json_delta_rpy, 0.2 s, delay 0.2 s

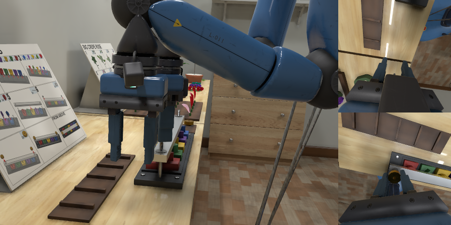R 360 102 828, 0 0 -100, 42 -91 0, 33. L 380 288 840, 0 0 -100, -100 0 0, 42. Camera 264 846 1016, 11 -98 -19, -99 -12 5

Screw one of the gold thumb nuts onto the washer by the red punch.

{"right": {"position": {"x": 0.1, "y": -0.1, "z": -1.6}, "grip": 0.32}}
